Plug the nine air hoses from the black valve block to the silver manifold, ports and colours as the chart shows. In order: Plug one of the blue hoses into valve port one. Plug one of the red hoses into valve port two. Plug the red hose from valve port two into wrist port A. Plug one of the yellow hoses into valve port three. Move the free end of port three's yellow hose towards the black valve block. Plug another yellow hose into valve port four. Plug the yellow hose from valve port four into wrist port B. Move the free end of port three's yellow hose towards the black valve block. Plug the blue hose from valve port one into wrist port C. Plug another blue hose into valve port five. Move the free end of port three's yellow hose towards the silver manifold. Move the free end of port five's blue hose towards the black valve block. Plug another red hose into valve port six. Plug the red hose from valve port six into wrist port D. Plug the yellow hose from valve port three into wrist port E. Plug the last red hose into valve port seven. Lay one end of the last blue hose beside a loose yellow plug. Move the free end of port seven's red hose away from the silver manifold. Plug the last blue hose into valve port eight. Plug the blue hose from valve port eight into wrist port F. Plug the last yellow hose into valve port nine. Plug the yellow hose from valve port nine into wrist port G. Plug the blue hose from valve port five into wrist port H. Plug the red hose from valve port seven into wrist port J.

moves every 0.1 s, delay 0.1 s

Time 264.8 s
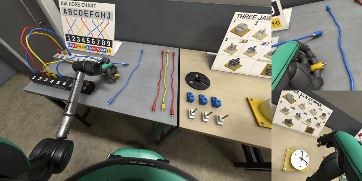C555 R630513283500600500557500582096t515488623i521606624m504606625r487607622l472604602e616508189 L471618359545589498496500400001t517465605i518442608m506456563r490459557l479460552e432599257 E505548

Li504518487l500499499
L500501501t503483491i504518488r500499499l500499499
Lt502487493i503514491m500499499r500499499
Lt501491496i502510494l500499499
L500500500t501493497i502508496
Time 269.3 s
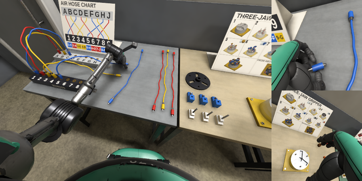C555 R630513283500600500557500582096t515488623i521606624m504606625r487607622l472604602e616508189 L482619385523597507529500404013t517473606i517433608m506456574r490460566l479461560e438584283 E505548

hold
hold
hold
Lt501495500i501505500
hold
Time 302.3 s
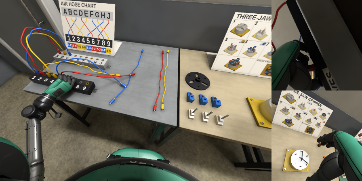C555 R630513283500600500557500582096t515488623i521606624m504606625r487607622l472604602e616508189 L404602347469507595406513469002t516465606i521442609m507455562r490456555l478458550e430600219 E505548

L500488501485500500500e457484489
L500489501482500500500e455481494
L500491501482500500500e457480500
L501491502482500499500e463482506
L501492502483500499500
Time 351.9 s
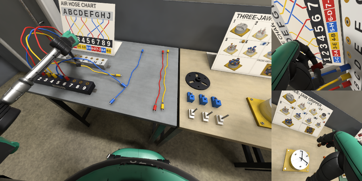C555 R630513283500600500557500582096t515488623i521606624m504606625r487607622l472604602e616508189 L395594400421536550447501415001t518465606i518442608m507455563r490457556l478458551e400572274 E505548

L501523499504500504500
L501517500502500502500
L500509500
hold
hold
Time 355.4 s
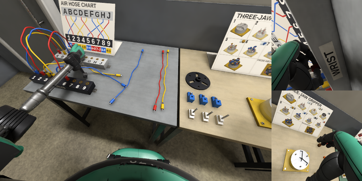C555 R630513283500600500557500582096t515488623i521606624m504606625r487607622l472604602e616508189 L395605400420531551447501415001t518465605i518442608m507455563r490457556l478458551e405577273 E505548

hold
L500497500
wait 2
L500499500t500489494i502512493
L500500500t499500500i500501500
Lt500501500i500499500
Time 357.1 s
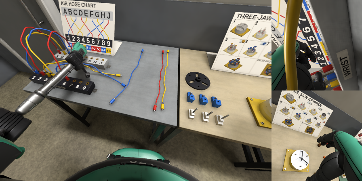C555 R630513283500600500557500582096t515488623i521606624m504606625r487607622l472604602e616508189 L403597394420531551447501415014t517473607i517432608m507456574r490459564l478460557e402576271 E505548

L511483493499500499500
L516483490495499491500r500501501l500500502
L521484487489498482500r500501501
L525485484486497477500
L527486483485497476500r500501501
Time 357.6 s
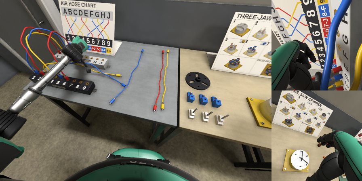C555 R630513283500600500557500582096t515488623i521606624m504606625r487607622l472604602e616508189 L412591389427552544449501414014t517473607i517432608m507456574r490459565l478460559e400573272 E505548

L528487483485497475500l501501500
L529489483485496475500
L530493482486496475500
L531495481487495475500
L531497480487495475500
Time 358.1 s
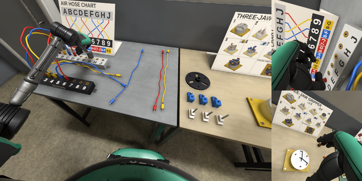C555 R630513283500600500557500582096t515488623i521606624m504606625r487607622l472604602e616508189 L430587378458588521456501410014t517473607i517432608m507456574r490460566l479461560e404573276 E505548

L531498480487495475500
L532500480488494475500
L533500479489494475500e510509499
L535501478489494474500
L536501477490493474500
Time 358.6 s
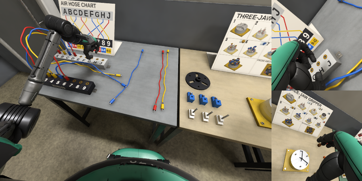C555 R630513283500600500557500582096t515488623i521606624m504606625r487607622l472604602e616508189 L446588368495600503465501406014t517473607i517432608m507456574r490460566l479461560e409578276 E505548

L537504476491493474500
L538507475491492475500
L537520476492491475500
L534532479494491477500
L526539484496493483500
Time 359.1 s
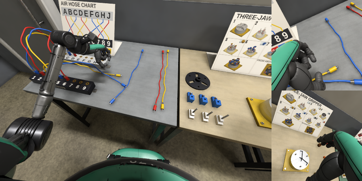C555 R630513283500600500557500582096t515488623i521606624m504606625r487607622l472604602e616508189 L466595356538592492479500402014t517473607i517432608m507456574r490460566l479461560e417590266 E505548

L517536489498496491500
L508523494
L503510498500499499500
hold
hold
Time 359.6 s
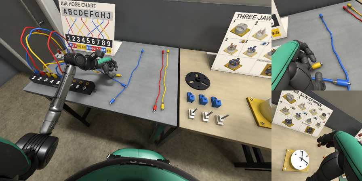C555 R630513283500600500557500582096t515488623i521606624m504606625r487607622l472604602e616508189 L472605353546588492483500401014t517473607i517432608m507456574r490460566l479461560e420594259 E505548

hold
L501512510500499501500
L502525520
L503530520500499501500
L502526514
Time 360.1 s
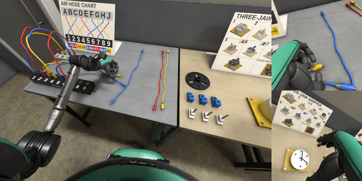C555 R630513283500600500557500582096t515488623i521606624m504606625r487607622l472604602e616508189 L472614359545589492484499401014t517473607i517432608m507456574r490460566l479461560e422594261 E505548

L501521507501499501500
L500516502
L500509499
hold
hold
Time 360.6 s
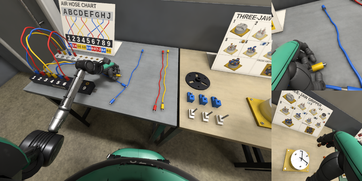C554 R630513283500600500557500582096t515488623i521606624m504606625r487607622l472604602e616508189 L472619360545589493485500401013t518473607i517432608m507456574r490460566l479461560e423595261 E505548

L500503500
hold
hold
Lm499500501
Lt499500500
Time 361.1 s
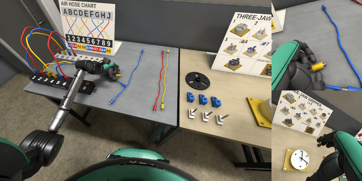C554 R630513283500600500557500582096t515488623i521606624m504606625r487607622l472604602e616508189 L472619360545589493485500401014t518473607i517432608m506456574r490460566l479461560e423595261 E505548

Lt500495500i501505500m500500501
hold
Li501505500
Li500505500
Li500505500
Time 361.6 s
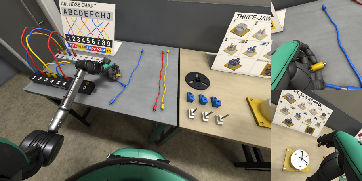C554 R630513283500600500557500582096t515488623i521606624m504606625r487607622l472604602e616508189 L472619360545589493485500401007t519470607i518439608m506456574r490460566l479461560e423595261 E505548

Li500505500
L500502500t499497500
Lt499496500i500499500
Lt499496498i501505498
Lt501487493i503513492m500500497r500499498l500499498
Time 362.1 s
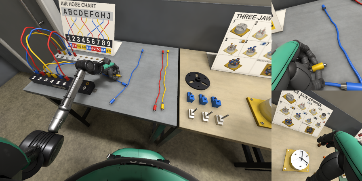C554 R630513283500600500557500582096t515488623i521606624m504606625r487607622l472604602e616508189 L472619360545589493485500401004t518468607i518441608m506456574r490460566l479461560e423595261 E505548

Lt502479487i505521486r500500497l501500497
Lt502476486i504521485m500500497
L500487500500501502500i503521485m500500497r500500497l501500497
L500463500501504505500m500500497r500500497
L499442501503507510500m500500497l500500498
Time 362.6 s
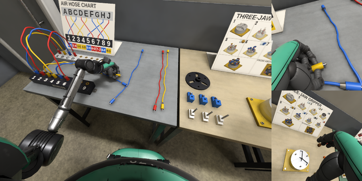C555 R630513283500600500557500582096t515488623i521606624m504606625r487607622l472604602e616508189 L472614360542591492483500401001t518466606i519443608m506456570r491460562l479461555e422594263 E505548

L497435501504509516500m500500497r500500497l500500498
L490436503505509520500
L482440505506509522500m500500497r500499497l500499498
L470451510507508524500
L461465517508508525500i505522484m500500497r499499498l500499498
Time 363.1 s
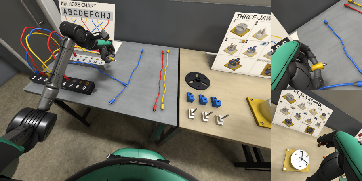C555 R630513283500600500557500582096t515488623i521606624m504606625r487607622l472604602e616508189 L464584363508600498468501405001t518466606i519443608m507456565r491460558l479460553e416580279 E505548

L454478522509508525500t502479487i504521486r499499499
L452488525510507525500t502483490i504517489m500499498r499499499l500499499
L453494525511507525500t502481488i504519487r500499499l500499499
L455498526511506525500t503479486i505521485r500498499
L457500525512506524500t503478485i505522484
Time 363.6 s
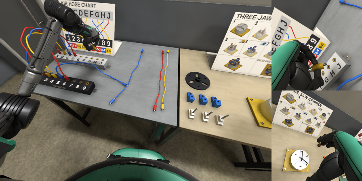C555 R630513283500600500557500582096t515488623i521606624m504606625r487607622l472604602e616508189 L437578377462591518456499410002t518466606i518443608m507455563r490458556l478459551e407570282 E505548

L458502525513505524500
L459506524514505524500
L460509524514504524500t503478486
L462513524515504524500
L465516524515504524500
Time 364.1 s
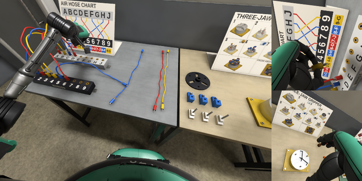C555 R630513283500600500557500582096t515488623i521606624m504606625r487607622l472604602e616508189 L417579389434565538450500414002t518466606i519443608m507455563r490457556l478459551e400568278 E505548

L468517522512503520500
L472515520508502512500
L479510514505501505500
L490505506
L498502501501500500500
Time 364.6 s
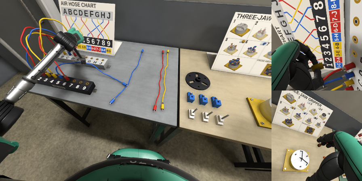C555 R630513283500600500557500582096t515488623i521606624m504606625r487607622l472604602e616508189 L404585397424546547447500415002t518466606i519443608m507455563r490457556l478459551e400569276 E505548

hold
L501500500
hold
hold
L501516500503500502500
L501531500507500503500
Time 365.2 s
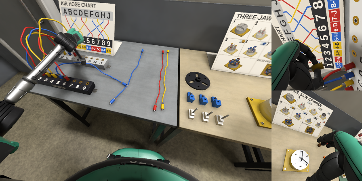C555 R630513283500600500557500582096t515488623i521606624m504606625r487607622l472604602e616508189 L405589397424543548447501415002t518466606i519443608m507455563r490457556l478459551e400570276 E505548

L502538500507500503500
L500529500506500503500
L501522500
L500516500
L500509500
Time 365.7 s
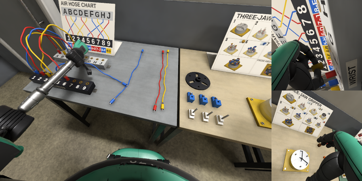C555 R630513283500600500557500582096t515488623i521606624m504606625r487607622l472604602e616508189 L405600398422537551447505415002t518466606i519443608m507455563r490457556l478459551e404577273 E505548

hold
hold
hold
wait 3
L500501500502500502500
L499502500503500503500
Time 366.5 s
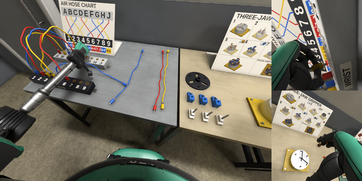C555 R630513283500600500557500582096t515488623i521606624m504606625r487607622l472604602e616508189 L405601398422536551447505415002t518466606i519443608m507455563r490457556l478459551e405577273 E505548

L500504500
L499504500501500501500
L500505500
L500505500
hold
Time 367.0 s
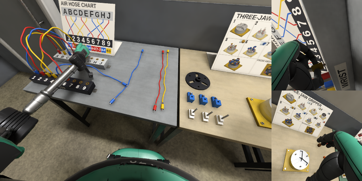C554 R630513283500600500557500582096t515488623i521606624m504606625r487607622l472604602e616508189 L405603398421533552447506416001t517466606i519443608m507455563r490457556l478459551e406578273 E505548

hold
L499503500
hold
hold
L499505500
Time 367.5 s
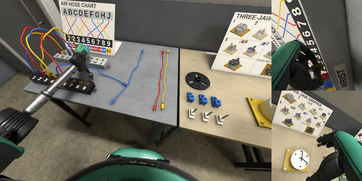C554 R630513283500600500557500582096t515488623i521606624m504606625r487607622l472604602e616508189 L405603398421533552447506416001t517466606i519443608m507455563r490457556l478459551e406579272 E505548

L498508500
L498510499
L497512499
L496512500
L496513499
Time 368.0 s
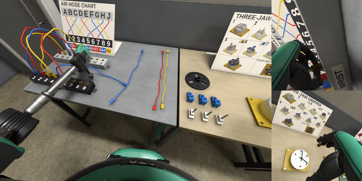C554 R630513283499600501557500582096t515488623i521606624m504606625r487607622l472604602e615508190 L404604398422533552446507416001t516465606i518443608m507455563r490457556l478459551e406579273 E505548

L496512499
L495512498
L496512498
L496512497
hold
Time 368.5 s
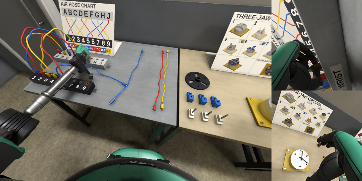C554 R630513283499600500557500582096t515488623i521606624m504606625r487607622l472604602e615508190 L404605398422533552446507416001t516465606i518443608m507455563r490457556l478459551e406579272 E505548

hold
hold
L498504500
L499501502
L500498502
L499497501
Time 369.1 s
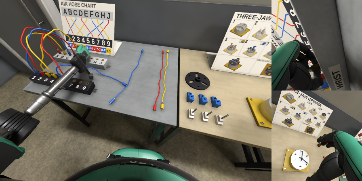C555 R630513283500600500557500582096t515488623i521606624m504606625r487607622l472604602e616508189 L405605398421534552447506416001t517465606i519443608m507455563r490457556l478459551e406579272 E505548

hold
hold
hold
L499499500t501488493i502512493
L499500500t499500500i500501500
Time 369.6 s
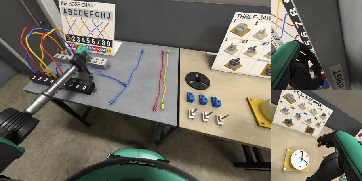C555 R630513283500600500557500582096t515488623i521606624m504606625r487607622l472604602e616508189 L405605398421534552447506416002t518466606i519443608m507455563r490457556l478459551e406579272 E505548

Lt500501500i499500500
Lt500502500i499499500
Lt500503500i499499499
L501500500i500498499
L507498496t500508501i499491499m500501504r500500503l500500502
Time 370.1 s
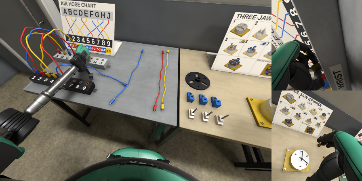C555 R630513283500600500557500582096t515488623i521606624m504606625r487607622l472604602e616508189 L405605398421533552447506415007t518469607i518439608m507455563r490457556l478459551e406579272 E505548

L513495492t500506501i499491499m500501506r500501504l500501503
L516491490t500503500i499494500m500500506r500503505l501502506
L514487490t499499499i499499500m500500506r500502506l500501503
L512485491i500501500m500500505r500500504
L511484492m500501504r500499503l500500502
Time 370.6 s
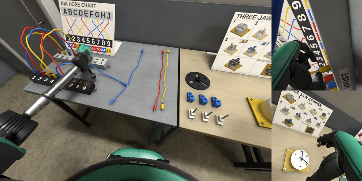C555 R630513283500600500557500582096t515488623i521606624m504606625r487607622l472604602e616508189 L411600393421533552447506416014t517473606i517432608m507456572r490460563l478460556e405580270 E505548

L511482494m500500503r500500502
L513482492500501499500
L523483484495507494500r500501501l500500502
L535485475490514488500r500500501e477486491
L542485469487518485500r500500501e474480491
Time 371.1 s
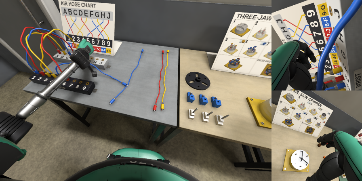C555 R630513283500600500557500582096t515488623i521606624m504606625r487607622l472604602e616507189 L424591385432546558437505422013t517473606i517433608m507456574r490460566l478460559e400577268 E505548

L544487468485519485500
L545488468484519486500l501501501
L545490469483519487500
L545492469482520488500
L545494469482520489500
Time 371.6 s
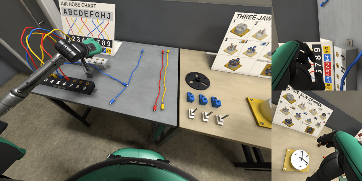C555 R630513283500600500557500582096t515488623i521606624m504606625r487607622l472604602e616508189 L448587370465574558416503446013t517473606i517433608m507456574r490460566l479461560e392568266 E505548

L545497468481520490500
L546499468480519491500
L546499469480519492500
L546500469479519493500
L546500469479520495500
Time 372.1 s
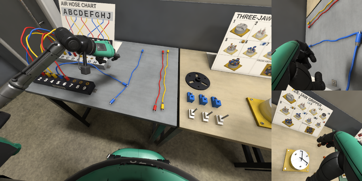C555 R630513283500600500557500582096t515488623i521606624m504606625r487607622l472604602e616508189 L469588355490591540404502471013t517473606i517433608m507456574r490460566l479461560e396567273 E505548

L546500469479520496500
L546500469479520498500
L546500469479519499500
L547499469479519500500
L546500469479519502500
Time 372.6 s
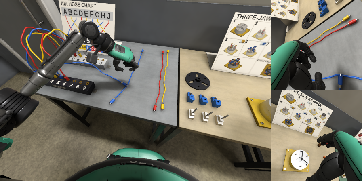C555 R630513283500600500557500582096t515488623i521606624m504606625r487607622l472604602e616508189 L493588338501600506400501505013t517473606i517433608m507456574r490460566l479461560e412569286 E505548

L546500469479519503500
L546502469480519505500
L545508470481519506500
L543516471481519507500
L539527473481519508500e551490512
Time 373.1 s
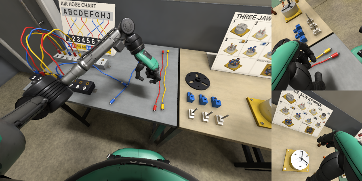C555 R630513283500600500557500582096t515488623i521606624m504606625r487607622l472604602e616508189 L517593320486594470409500541013t517473606i517433608m507456574r490460566l479461560e438568297 E505548

L534535477483518508500e548483511
L526537482488513507500e539484507
L520533486493508504500e531492501
L511521492497504501500
L504508497499501500500
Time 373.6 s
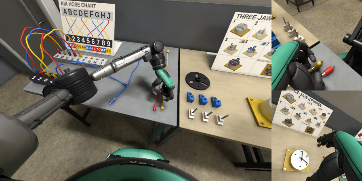C555 R630513283500600500557500582096t515488623i521606624m504606625r487607622l472604602e616508189 L527607312472587459417500557013t517473606i517433608m507456574r490460566l479461560e456562299 E505548

hold
hold
hold
L508510493502503498500
L514521487503506497500
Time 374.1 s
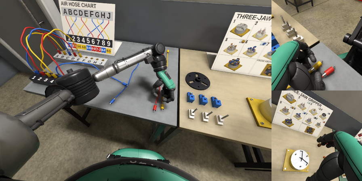C555 R630513283500600500557500582096t515488623i521606624m504606625r487607622l472604602e616508189 L528608311472587460418500557013t517473606i517433608m507456574r490460566l479461560e457563299 E505548

L514525486503506498500e512504496
L509522491502504499500e508499499
L504518496e505498500
L501514499e503499500
L500508501
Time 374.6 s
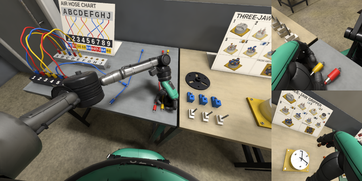C555 R630513283500600500557500582096t515488623i521606624m504606625r487607622l472604602e616508189 L532619307471589464422500562014t517473606i517433608m507456574r490460566l479461560e461563297 E505548

hold
hold
hold
hold
Lt499497500i500503500
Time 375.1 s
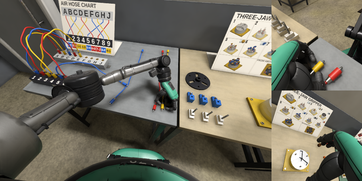C555 R630513283500600500557500582096t515488623i521606624m504606625r487607622l472604602e616508189 L532619308471589464422500562014t518473606i517433608m507456574r490460566l479461560e462563298 E505548

Lt499495500i500505500
hold
Li500505500
Li500505500
Li500505500
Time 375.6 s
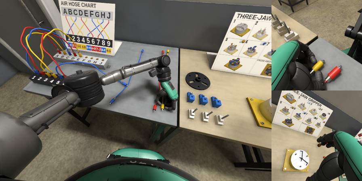C555 R630513283500600500557500582096t515488623i521606624m504606625r487607622l472604602e616508189 L532619308471589464422500562008t518471607i518440608m507456574r490460566l479461560e462563298 E505548

Lt499496500i500505500
Lt500495498i501505498m500500499r500500499l500500499
Lt501485493i503513492m500500497r500500497l500500498
Lt502477487i505520486l501500497
L500501499500499500500t502476487i504521485m500500497r500500497
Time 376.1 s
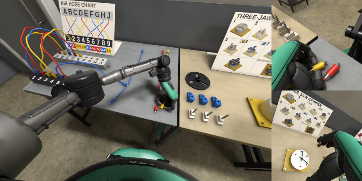C555 R630513283500600500557500582096t515488623i521606624m504606625r487607622l472604602e616508189 L532619308471589464422500562002t518467605i520443607m507456572r490460564l479461558e462563298 E505548

L503497497500494500500m500500497r500500497l501499497
L507493496500488499500m500500497r500500497
L508494496499484499500t503478487i505521485m500500497r500500497l500500498
L506497497499482500500m500500497r500500497l500500498
L505499496499481500500
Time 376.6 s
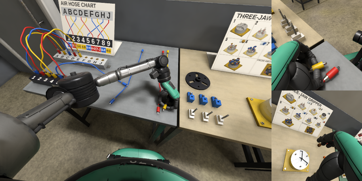C555 R630513283500600500557500582096t515488623i521606624m504606625r487607622l472604602e616508189 L536617306481589458409500542001t517465605i518443608m507456567r490460559l479461554e455566297 E505548

L506500496500481500500t504478487i505522484m500500497r500499497l500499498
L507503496500484500500
L508506496500488500500m500500497l500499498
L505505497
L502502498500498499500m500499498r499499499l500499499
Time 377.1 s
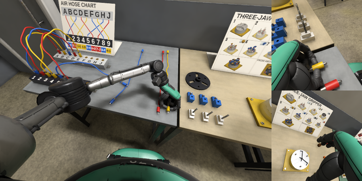C555 R630513283500600500557500582096t515488623i521606624m504606625r487607622l472604602e616508189 L539619304489589455403500523001t517465606i519443608m507456564r491459557l479459552e448569296 E505548

hold
L500500500
Lr500498499
Lt502488494i503513493r500499500
Lt499500500i500501500r500501500
